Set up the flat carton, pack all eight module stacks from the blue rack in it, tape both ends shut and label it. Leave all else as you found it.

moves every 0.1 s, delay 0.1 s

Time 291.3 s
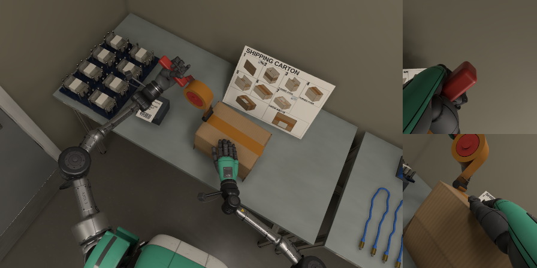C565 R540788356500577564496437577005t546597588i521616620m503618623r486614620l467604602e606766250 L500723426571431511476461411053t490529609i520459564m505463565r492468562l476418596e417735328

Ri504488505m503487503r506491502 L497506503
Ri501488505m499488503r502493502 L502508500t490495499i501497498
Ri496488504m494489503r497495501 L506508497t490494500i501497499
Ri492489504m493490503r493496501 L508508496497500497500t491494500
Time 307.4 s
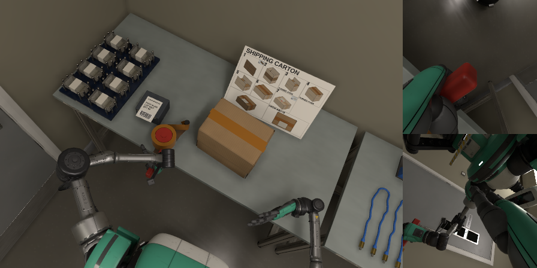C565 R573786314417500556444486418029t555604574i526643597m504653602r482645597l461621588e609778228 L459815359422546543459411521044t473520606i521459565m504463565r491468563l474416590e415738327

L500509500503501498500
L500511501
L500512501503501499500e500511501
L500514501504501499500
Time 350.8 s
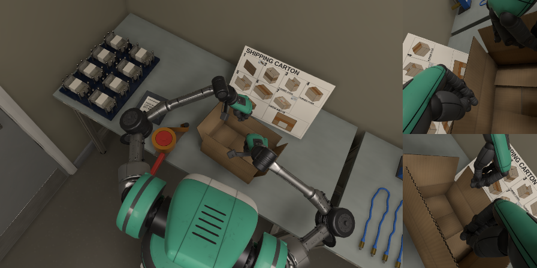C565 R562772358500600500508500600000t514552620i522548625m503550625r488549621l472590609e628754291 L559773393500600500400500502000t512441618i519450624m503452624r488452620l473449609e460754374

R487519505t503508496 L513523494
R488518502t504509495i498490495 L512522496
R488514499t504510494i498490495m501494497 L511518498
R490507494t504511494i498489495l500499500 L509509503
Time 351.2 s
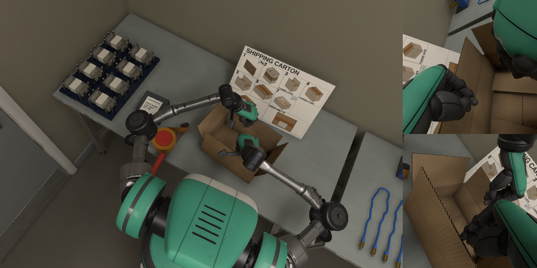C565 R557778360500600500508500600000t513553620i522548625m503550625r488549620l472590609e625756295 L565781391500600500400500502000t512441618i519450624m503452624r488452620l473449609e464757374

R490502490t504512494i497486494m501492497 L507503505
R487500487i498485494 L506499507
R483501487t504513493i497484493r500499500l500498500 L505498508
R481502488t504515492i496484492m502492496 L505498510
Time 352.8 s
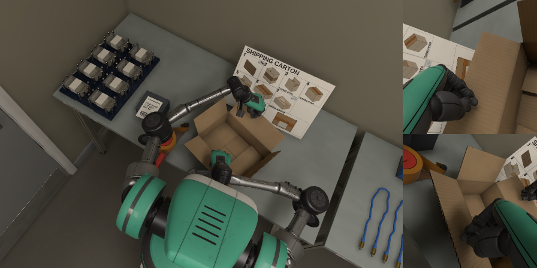C565 R533791349500600501508499600000t513553620i521548625m503550626r488548621l472585609e613759307 L575787405500600500400500502000t512441618i519450624m503452624r489455619l474449609e478758373

R499493504t503504499 L496498500e495496501
R502486506t503504498i499493497r500499499 L494493496
R504485506t503505497m501495497 L494492493
R504487506t503506497i498492497 L495494494
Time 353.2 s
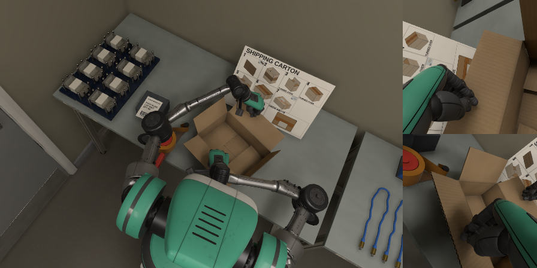C565 R531790350500600500508500600000t514554620i522548624m503551625r488549621l472585609e612758308 L574787407500600501400500502000t512441618i519450624m503452624r489455619l473449609e477756373

R503490504t503507496m501494497 L497495495
Rt503508496i498491496
Rt504509496i499490495
Rt504510495i499489495m501493497
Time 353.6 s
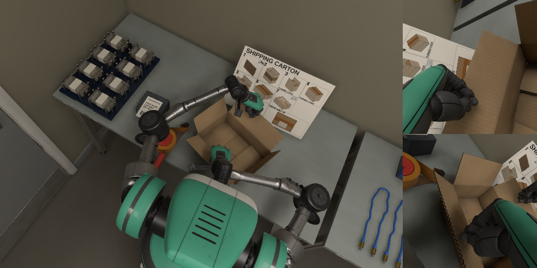C565 R532786351500600500508500600000t513554619i521548625m503551625r488548620l472585609e613756308 L572785405500600501400500502000t512441618i519450624m503452624r489454619l473449609e474756374

Rt504511495
Rt504511494
hold
R500500500t503509495i496492496
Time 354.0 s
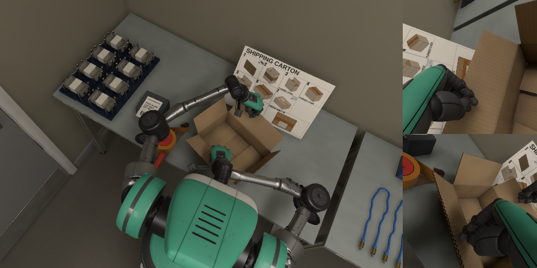C565 R532786351500600500508500600000t514555619i524546624m503550625r488548620l472585609e613756308 L572785405500600500400500502000t512441618i519450624m503452624r489454619l473449609e475756374

Rt503511494i496491495
Rt504512493i496490495m502493496r500499500l500499500
Rt505514492i498488494
Rt505515492i499487494
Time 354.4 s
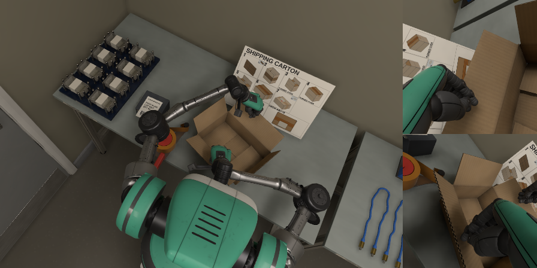C565 R532786351500600500508500600000t513555619i520547624m503550625r488548620l472585610e613756308 L572785405500600500400500502000t512441618i519450624m503452624r489454619l473449609e475756374

Rt506514492
R500493500t504506497i500494497m501497497r500505501 L499493498t505496498i500505498m501499500r499494502l498495501
R500483500t502481504i501517503m500513500r499515502l500502500 L496482496t502524507i501483503m500481504r498475505l496480504
R501472501t500462506i502533502m499529500r499532502l500503500 L491470492t499549507i502464502m501458503r497463504l499467502
R503465501t499454506i501534502m499532501r500533500e502473502 L486464488499499500500t499557507i501460501m500457502r498464502l500467498
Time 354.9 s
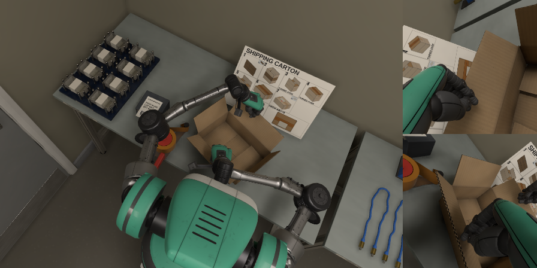C565 R533783352500600500508500600000t513556618i521549624m503553625r488553621l472585610e612754309 L572782404500600500400500502000t513441617i520448624m503450624r488448621l471442611e474755374

R512467500501502500500t500457508i501530503m501526502l501502500e509470494 L475467488499496499500t501552508i501464502m501465501r500475499l501480497
R524475497502505500500t502479501i499513499m502511500e519470483 L462477492498492499500t503524499i500486499m501488498r502488498l502487496
R533483494502506500500i499506499r500503500 L454485496497490498500r502493498
R537489492502505500500 L452491496497491499500r501496499
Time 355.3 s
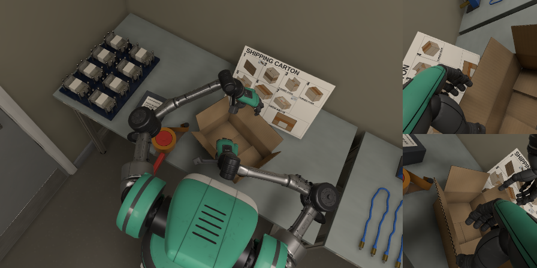C565 R538771352500600502511498599055t513512625i522581626m504584626r488585621l473589609e616743306 L562769400502600500400502496072t513495625i522409626m503408626r487410623l471410609e464751374

R538491491501504499500 L453490496498490499500
R538492490501504499500 L454489496498490499500
R538494490501504499500 L454490495498489498500e454495485
R539496490501504500500 L453491494498489498500
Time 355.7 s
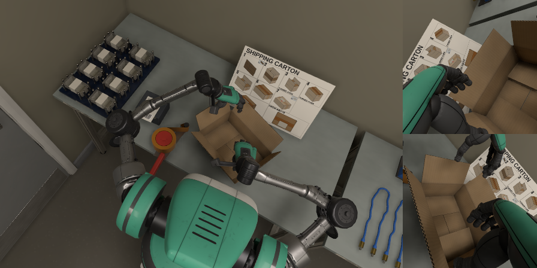C565 R553767348501600504517496598062t515508625i521585625m504586626r487586622l473588609e627742294 L543765398504600497402504482078t515500624i521407626m504406626r488406622l472405607e445752371

R539497490501504500500 L452493494498489499500
R539497490501503499500 L453496495498488499500
R539498490501503499500 L453499495499488499500
R539500490501504499500 L452501494499488500500
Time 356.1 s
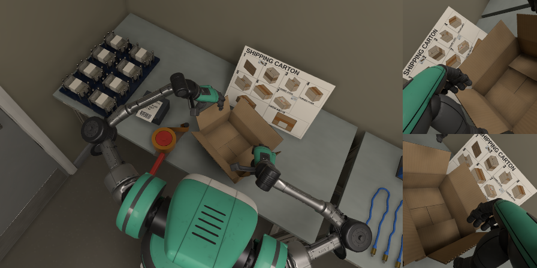C565 R569765344501600506522494597062t515508625i521586625m504586626r487586622l473588609e635743277 L523762396508600497406506466078t515500624i521407626m504406626r488406622l472405607e425750362

R539500489502503500500 L451502493498488500500
R539499489502503500500 L452503493498487500500
R539500489501503499500 L453506493498487501500
R538500490501503499500 L453508493499486502500
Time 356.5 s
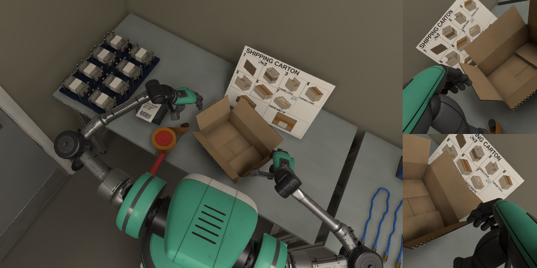C565 R586765340502600508527492596062t515508625i521586625m504586626r487586622l473588609e639745257 L504763393509600497414506450078t515500624i521407626m504406626r488406622l472405607e408745346

R539501491501502499500 L453510494498486502500e476481450
R539500490501502499500 L453510494498486501500
R539501489501503500500 L454510494498486502500
R539500489502503500500 L455510494498486503500
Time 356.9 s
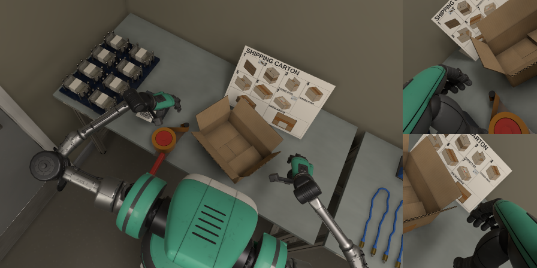C565 R602766336503599509530490595062t515508625i521586625m504586626r487586622l473588609e638744238 L484767391508600496426504433078t515500624i521407626m504406626r488406622l472405607e397736325

R538501489502502499500 L456511493498486503500
R538501488501502499500 L456511493498486503500e497492459
R538501488501503500500 L455511493498485503500
R538501487501503500500 L454511494498485504500
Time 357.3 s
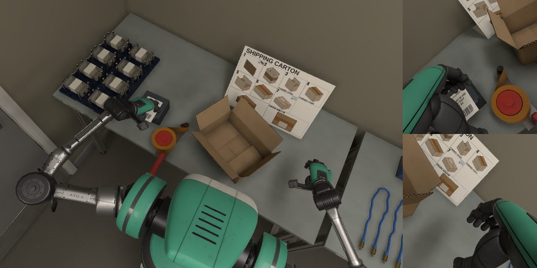C565 R618766331504599512533488594062t515508625i521586625m504586626r487586622l473588609e633742223 L465771388506600496441500419078t515500624i521407626m504406626r488406622l472405607e395731306

R533501489501502499500 L454509494498485504500
R526502491 L454508494498485504500
R515502495501501500500 L453508493498485504500
L453508492498485504500
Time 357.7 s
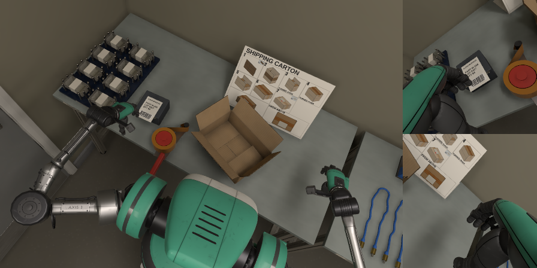C565 R630766327505599513535486593062t515508625i521586625m504586626r487586622l473588609e628740215 L449775385503600494457496410078t515500624i521407626m504406626r488406622l472405607e396728291

L461506492499487504500
L471504494499490503500
L483502496499494502500
L493500499
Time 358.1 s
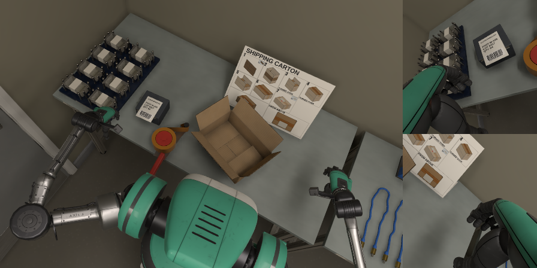C565 R633767326505599513536486592062t515508625i521586625m504586626r487586622l473588609e627739214 L431778382499600492476492403078t515500624i521407626m504406626r488406622l472405607e399725282

hold
hold
hold
R500499499
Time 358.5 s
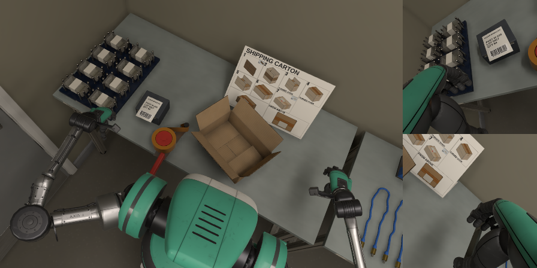C565 R633767326505599513536486592062t515508625i521586625m504586626r487586622l473588609e628739214 L428778382499600492480491402078t515500624i521407626m504406626r488406622l472405607e399725281

hold
Lt500502500i500497500m501499500r500503500
Lt500506500i501493500m501495500r500520495l501512503
Lt500510499i502490499m502491500r501545478l504539498
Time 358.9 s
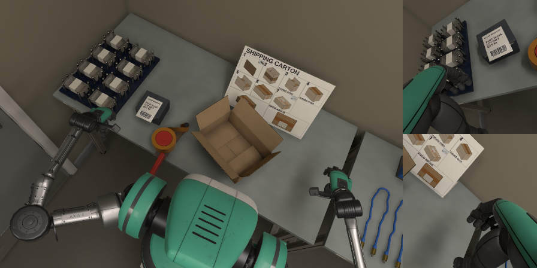C565 R633767326505599513536486592062t515508625i521586625m504586626r487586622l473588609e627739213 L428778382499600492480491402081t515501624i521405626m504406626r488408622l472405607e399724282

Lt500510499i502491499m502489500r502549454l507555475
Lr502531452l505542453
Lr501510469l502516459
Lr501500488l499499478
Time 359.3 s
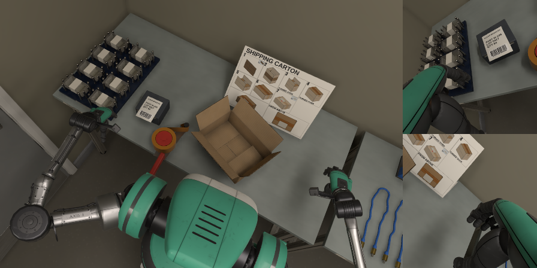C565 R633767326505599513536486592062t515508625i521586625m504586626r487586622l473588609e627739213 L428778382499600492480491402096t515512623i523396625m506395626r490460573l479463574e399724282

Ll500499495
Lr500500498l501501497 B500501499
Ll501500497 B499505496
Ll501500498 B498513492
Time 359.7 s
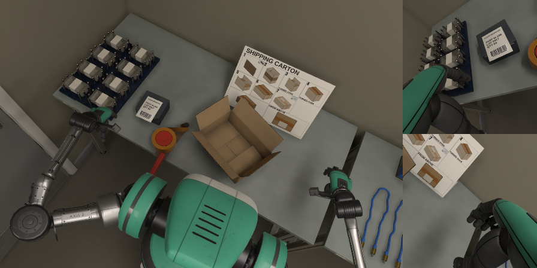C565 R633767326505599513536486592062t515508625i521586625m504586626r487586622l473588609e627739213 L428778382498600492480491402096t515512623i523396625m506394626r490460567l479462562e399724282

B497522486
Ll500500499 B497530480
B496537475
B495543472
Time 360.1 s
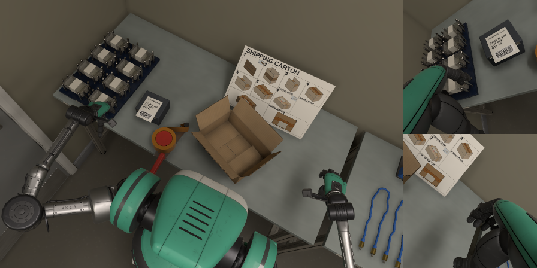C565 R626767323505599513540486590062t515508625i521586625m504586626r487586622l473588609e617739212 L424778389498600492475492403096t515512623i523396625m506394626r490460566l479461560e392724289

B495548469
B495552466
B494554464
L499501501 B494555464
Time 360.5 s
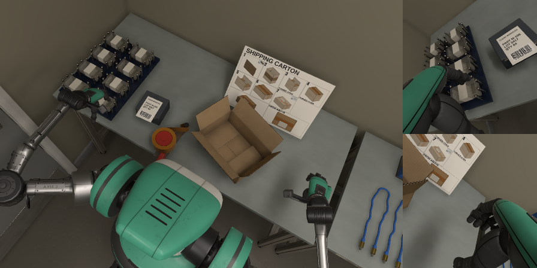C565 R614767320506599513547486587062t515508625i521586625m504586626r487586622l473588609e594739209 L418778401497600492468491406096t515512623i523396625m506394626r490460566l479461559e376724306

B494554465
B494551466
B495547468
B496543472
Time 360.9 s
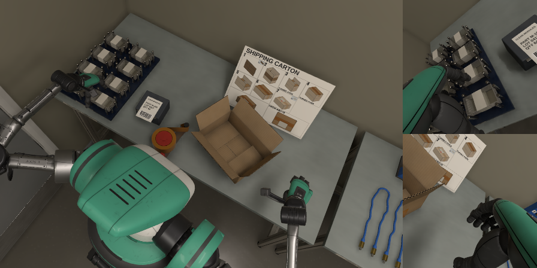C565 R596766317508599512557486581062t515508625i521586625m504586626r487586622l473588609e567739209 L410779420497600492457491410096t515512623i523396625m506394626r490460566l479461559e360724327

B496537476
B496529481
B497521486
B498512492
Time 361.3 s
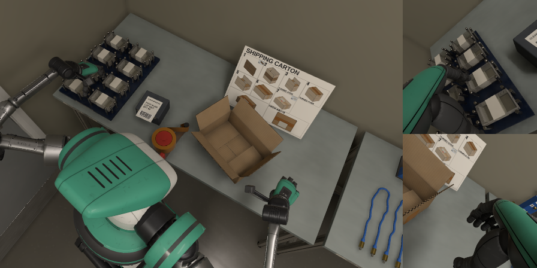C565 R586766317509599511562486577062t515508625i521586625m504586626r487586622l473588609e548739211 L407779431496600492452491413096t515512623i523396625m506394626r490460566l479461559e350725343

hold
hold
R502501499
hold
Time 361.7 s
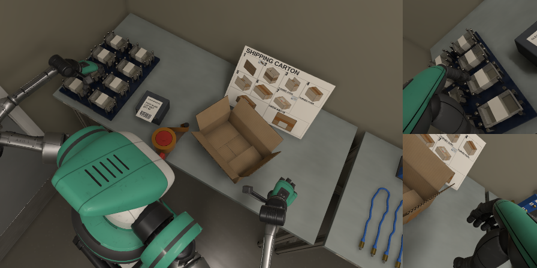C565 R585767316509599511563486577062t515508625i521586625m504586626r487586622l473588609e545739211 L407778433496600492451491413096t515512623i523396625m506394626r490460566l479461559e349725347

hold
hold
hold
hold
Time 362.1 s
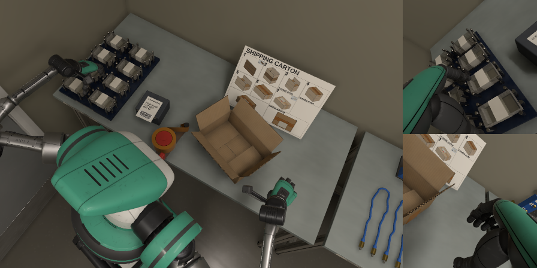C565 R584767317509599511563486577062t515508625i521586625m504586626r487586622l473588609e545739211 L407778433496600492451491413096t515512623i523396625m506394626r490460566l479461559e349725346

L501509499t500496501i500504500m500504499
L501520500t500490501i500509500m500509499
L501530500t500489501i500510500m500512500
L501535500t500494501m500506501
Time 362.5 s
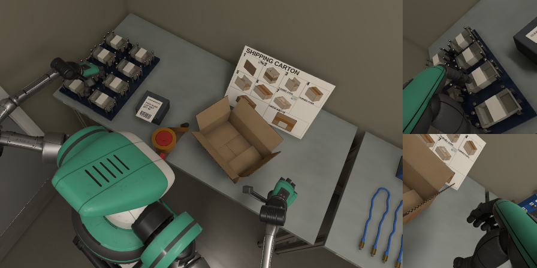C565 R585767316509599511563486577062t515508625i521586625m504586626r487586622l473588609e545739211 L407784433496600492451491413088t515505624i523404627m506401625r490460566l479461559e349724347

L501537499t500495500i501501499m500506500
L502537499i500499500m500502500
L502534499t501489501i500503501m500505500r500499498l500500499
L501530499t500499500i500501500m500501500r500499500l501500500
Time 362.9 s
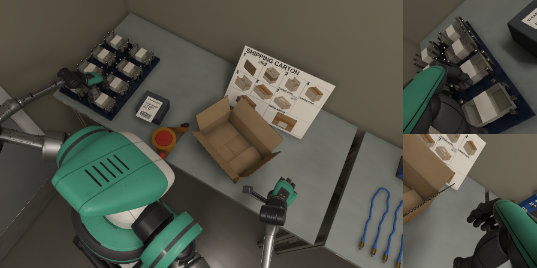C565 R585767316509599511563486577062t515508625i521586625m504586626r487586622l473588609e545739211 L408799433496600492451491413076t515498625i524407625m506407625r490460566l479461559e349724350

L500526500t500494500i500504500m500504500r500500499e500505510
L501523501t500504499i500499499m500499500r500500501l500500501
L500518501
L500513500i500498500
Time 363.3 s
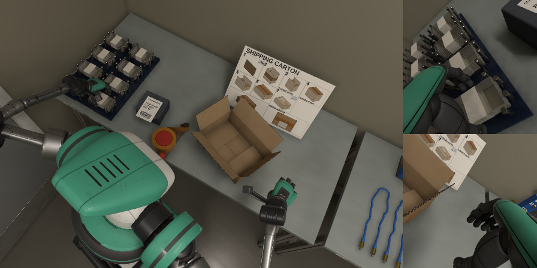C565 R584767316509599511563486577062t515508625i521586625m504586626r487586622l473588609e545739211 L408810433496600492451491413071t515495625i524410625m506410625r490460566l479461560e349725355

L500507499
hold
hold
hold
Lt500496500i500502500m500503500
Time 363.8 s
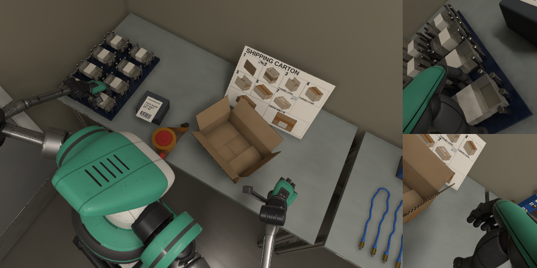C565 R585767316509599511563486577062t515508625i521586625m504586626r487586622l473588609e545739211 L408813433496600492451491413075t515498624i524408626m506408625r490460566l478461560e349726357

Lt500494500i500504500m500505500
Lt500494500i500504500m500505500
Lt500495500i500504500m500505500
Lt500495500i500504500m500505500
Lt500495500i500505500m500505500
